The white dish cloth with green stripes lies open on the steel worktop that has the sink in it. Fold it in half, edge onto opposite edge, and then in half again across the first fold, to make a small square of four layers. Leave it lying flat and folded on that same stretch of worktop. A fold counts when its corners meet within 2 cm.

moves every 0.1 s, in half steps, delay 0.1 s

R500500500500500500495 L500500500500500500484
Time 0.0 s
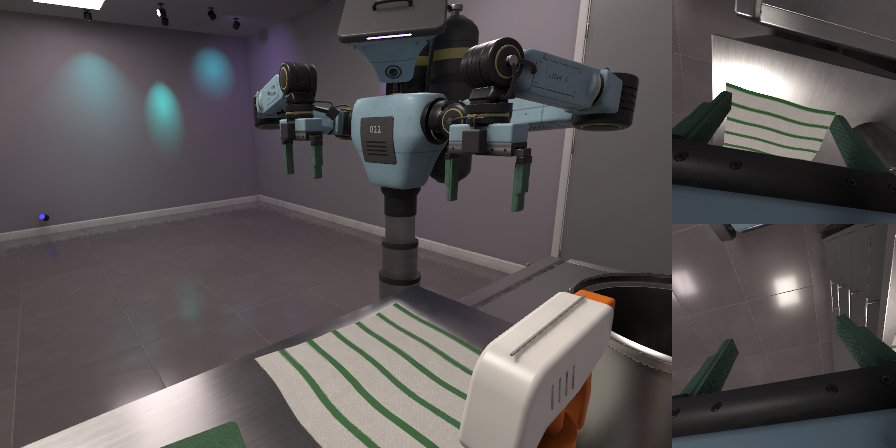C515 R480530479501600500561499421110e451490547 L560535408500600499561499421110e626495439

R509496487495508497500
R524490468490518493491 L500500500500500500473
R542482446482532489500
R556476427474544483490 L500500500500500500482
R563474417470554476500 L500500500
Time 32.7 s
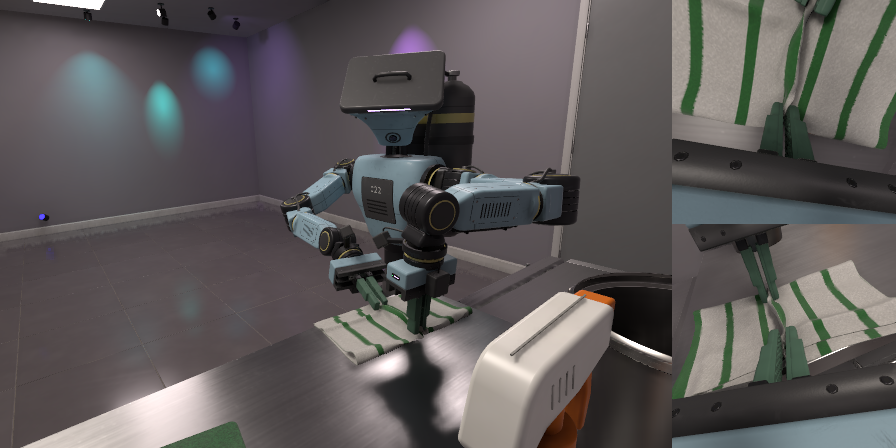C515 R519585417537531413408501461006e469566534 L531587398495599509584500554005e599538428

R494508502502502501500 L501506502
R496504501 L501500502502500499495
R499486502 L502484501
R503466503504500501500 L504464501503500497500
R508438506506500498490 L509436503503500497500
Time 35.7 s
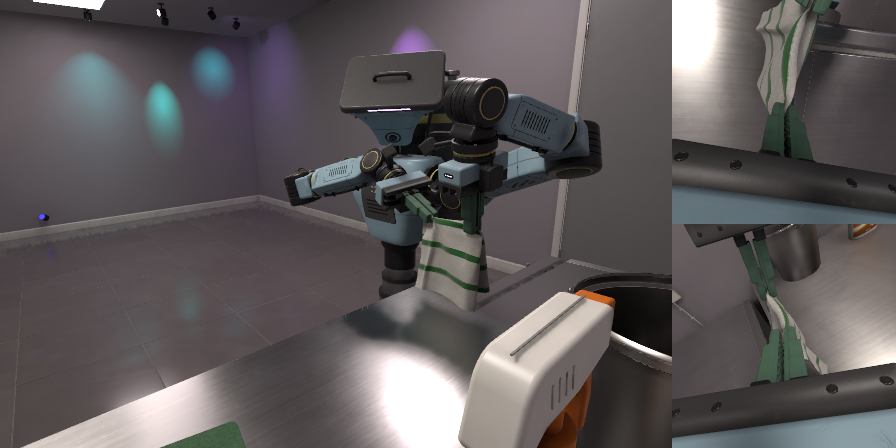C515 R546545431538536415408517465003e474545529 L557547411509598518585483550003e613517438

hold
hold
hold
hold
hold
R495516497499500498500 L495516497
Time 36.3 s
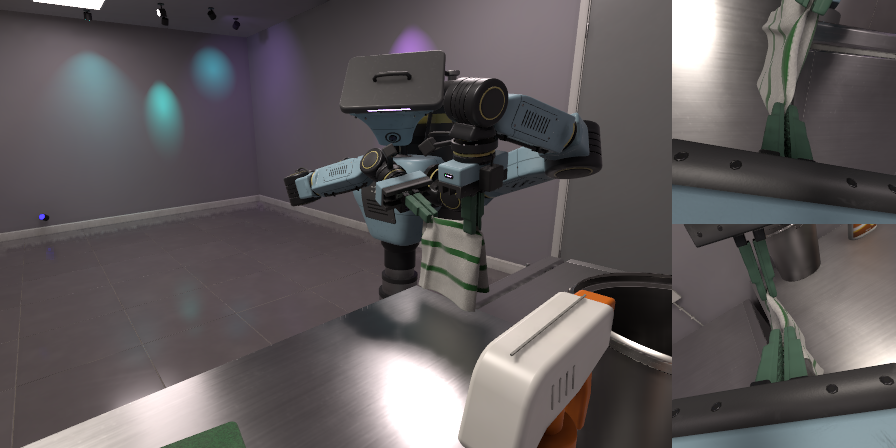C515 R546545431538536415408517465003e474545529 L557547411509598518585483550003e613517438

R488534493 L487532491e493518490
R470540484498502499500 L469538480501500496500e468512482
R453534474 L452536470503500491500e441494482
R443532469499500498500 L442532467505500488500
R440532467 L442534467505500490500
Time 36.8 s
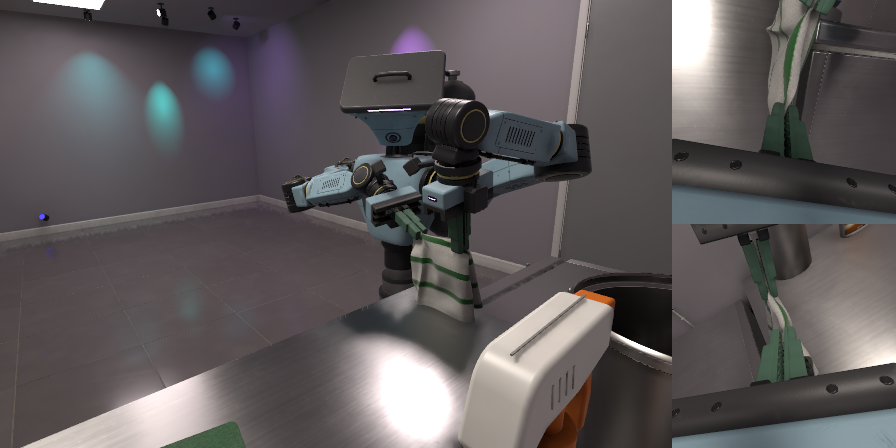C515 R538553426538535414408517466003e472550530 L549555406514597520584478550003e606518435

R445542468 L445542468502500493500
R450550471 L450550471
R450554473 L452554472
R453554474 L454552472500500500500
R450552473 L452552472
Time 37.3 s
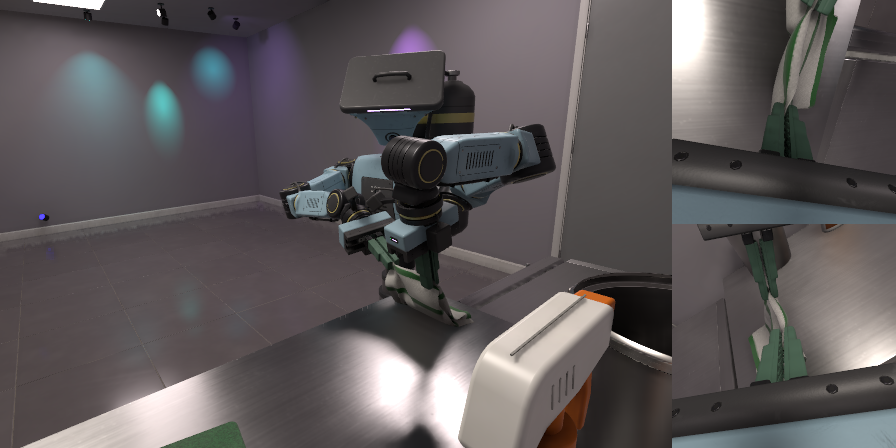C515 R524566418538534414408518466003e470555532 L535568398518596522583473549003e586517431

R450554471498502501500 L450554471
R448552472496504501500 L450554471
R450552473496506499500 L450552471
R458542477 L458544477
R470532482498502501500 L468532482
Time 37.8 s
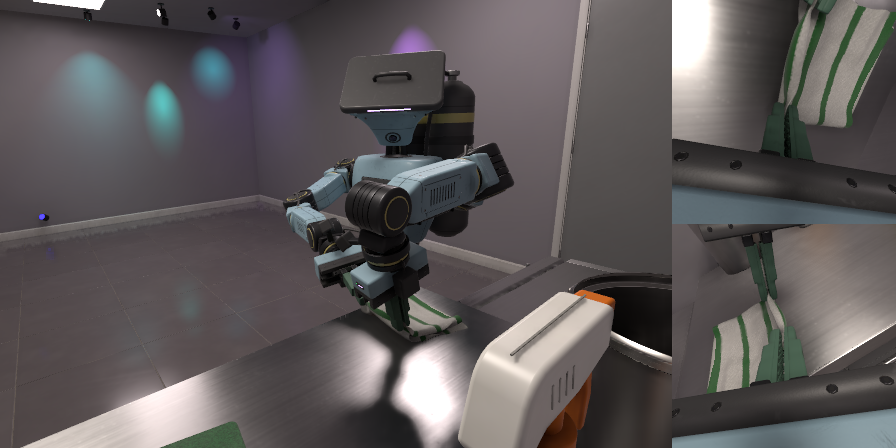C515 R511580410536532413407517468003e472562531 L522582390518596523583472549003e567525430

R483518491 L483516491
L495506497
hold
hold
hold
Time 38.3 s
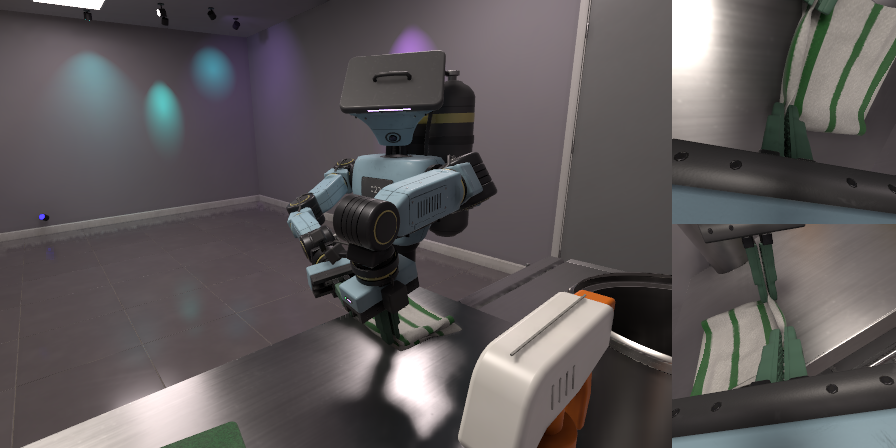C515 R507583409535532412407516468003e475565531 L519585389518596522583473549003e559530431

R499500498500500500527 L499500498500500500527
R497500497 L497498497
R493496496 L493496496
R488488495501500502534 L488488493501500502515
R482466501509494510500 L485466490503500510500
R482444509517488516540 L488446489506500519507
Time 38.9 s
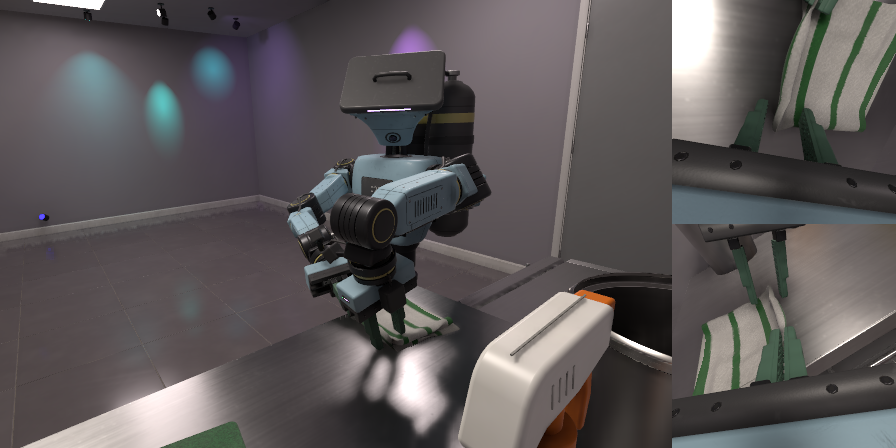C515 R506582408535532412407516468003e476564530 L517584388518596522583473549037e556530432

R491438528520486519500 L506438492507498523500
R505446544521488521519 L529440493507498523506
R516456562521488521500 L555444496507498523500
R526462574520488519507 L571446502507498523507
R527464578520488517500 L576448505506498521500
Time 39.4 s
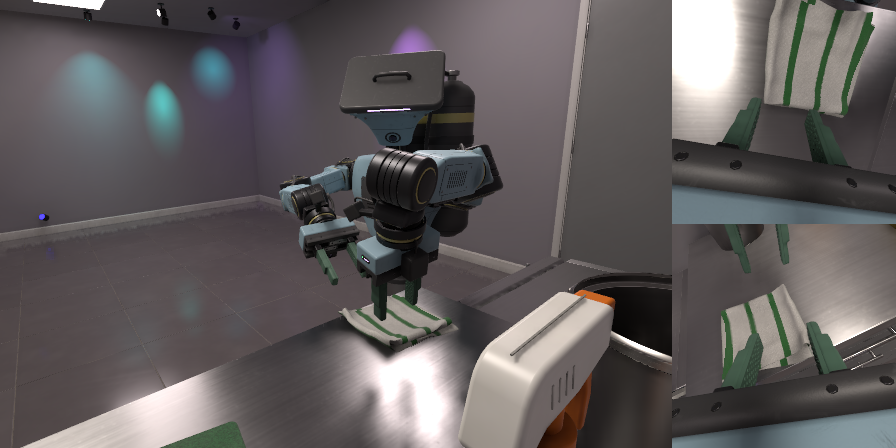C515 R505568417537553424409506459050e469548532 L522569385498596528586487549050e566525431

R526466576519488515503 L572452504506500519503
R523472564517490514500 L559460503506500515500
R518480547512492511500 L545470503505500511500
R509490524 L523484501502500508500
R502496508502498501500
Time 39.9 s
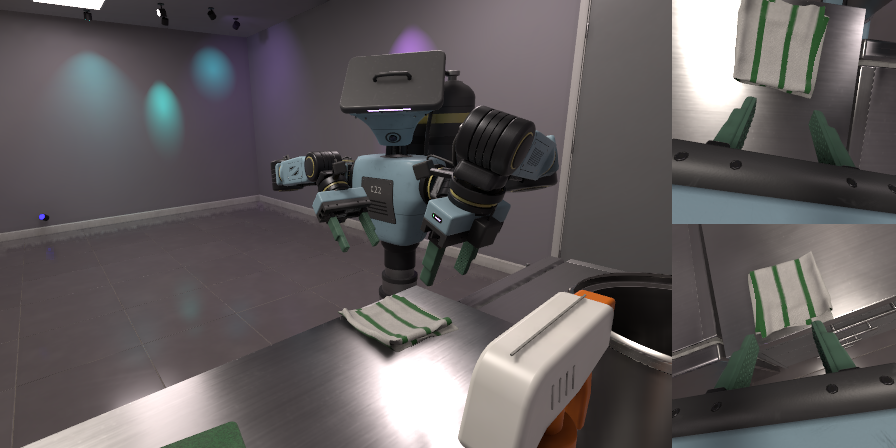C515 R512560435535568436413499451060e462536537 L539557387483593532587499549060e589522430

hold
hold
R504508501499498496494 L485508513501498498494
R511518501494498495484 L466516527501498498484
R513526500492498494500 L449524540
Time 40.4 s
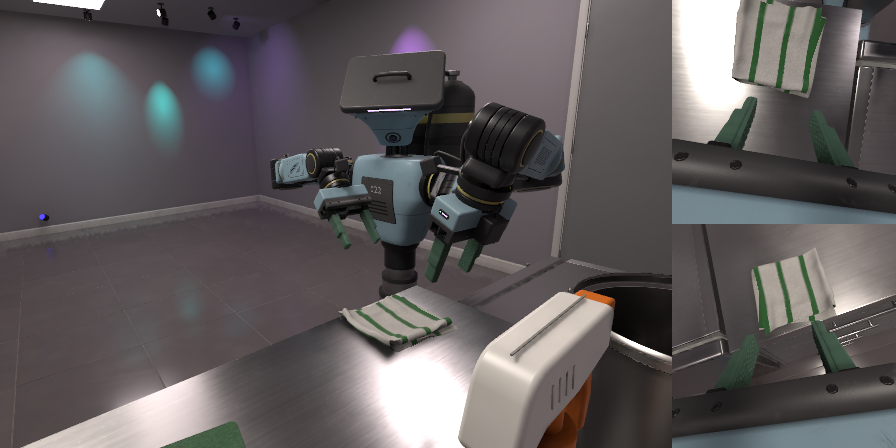C515 R513560436536569437413500450056e461536537 L539557387482593533587500550054e590522430

R517530501490498495490 L440528551500500500490
R521534500490498495500 L433532555e501500502
R519536501490496493490 L431532556500498500490
R517534501490496493500 L435532555
R519534501492498494486 L438536552501498502486
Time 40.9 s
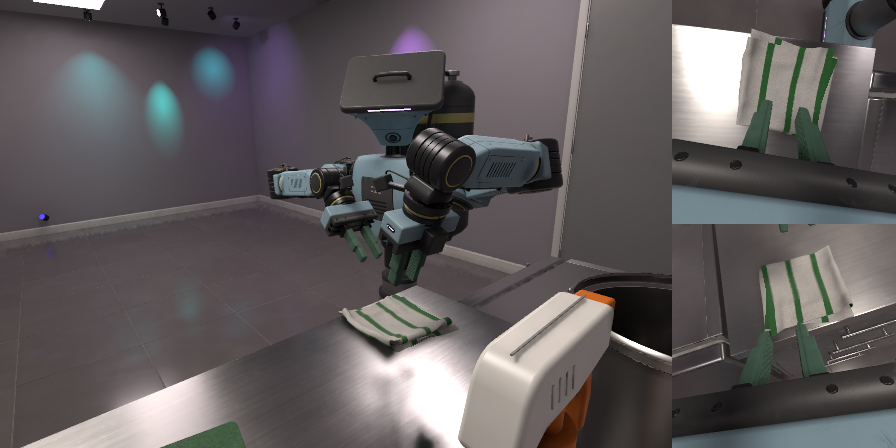C515 R517568436541561432414500448024e459544539 L523565401482593533586499550024e590523430

R522536498494498495500 L443544548
R522540496495498497490 L448550544500500500490
R518536497 L458550535500500500500
R513526496 L469540524
R510514497 L485522513
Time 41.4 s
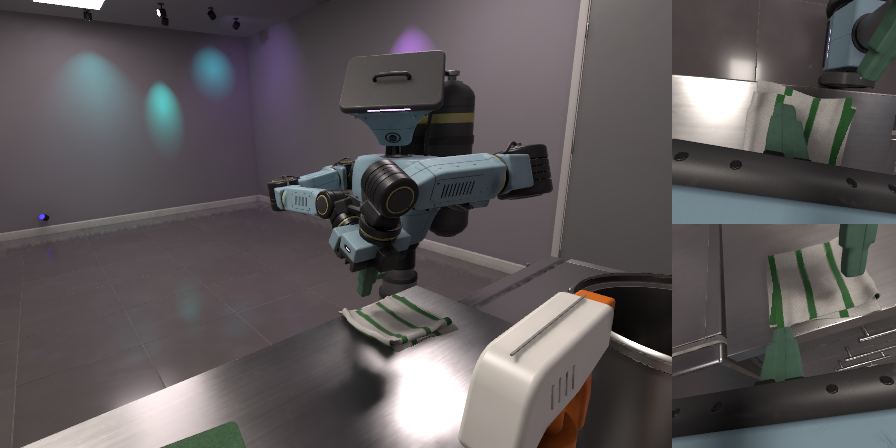C515 R522578435544556430415501447000e459551538 L508576413482593532586499551000e585526429

R502506499
hold
hold
R501502498 L498500501
R511506480 L490506507
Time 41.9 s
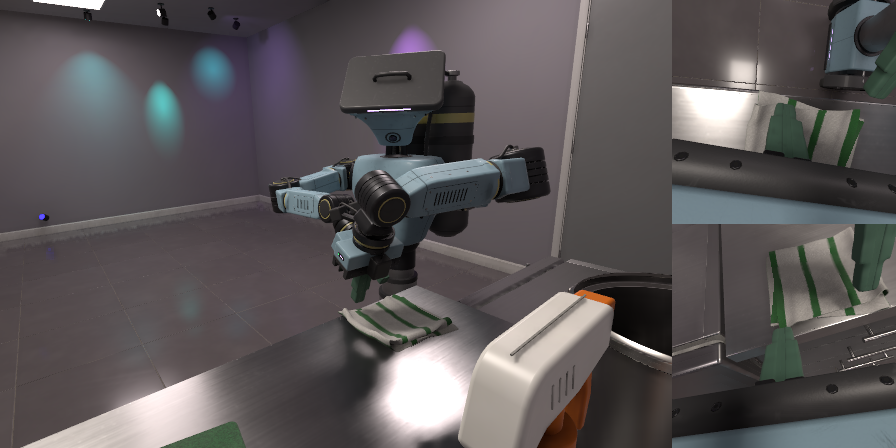C515 R523580435544556430415500447000e460552538 L506579414482593533586499551000e584526428

R523510464 L483512513
R523514466 L485520513
R514514477 L490522509
R505510488 L493520506
R503510497 L496516501
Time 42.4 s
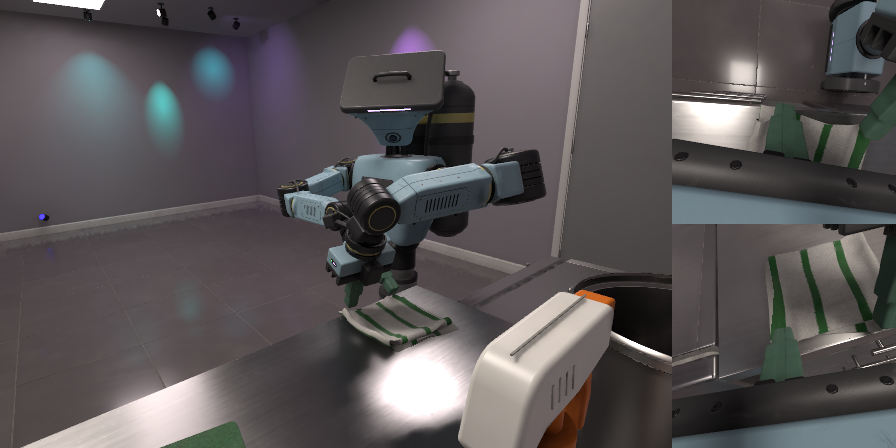C515 R527583428544556430415501447000e467554533 L503583417482593533586499551000e582527428

R500508500 L500512500
R498506501 L500508500
R498506501 L500506500
R500506500 L500504500
R500504500 L502504499
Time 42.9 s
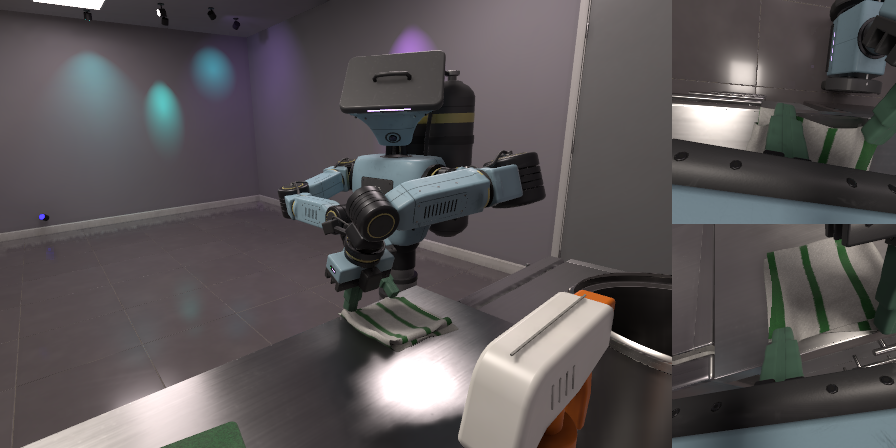C515 R527585428544556430415500447000e468555533 L503586417481593533586499551000e582529428

R500504500 L502506499
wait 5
R500504500
R502506499
R506504498
R510504499
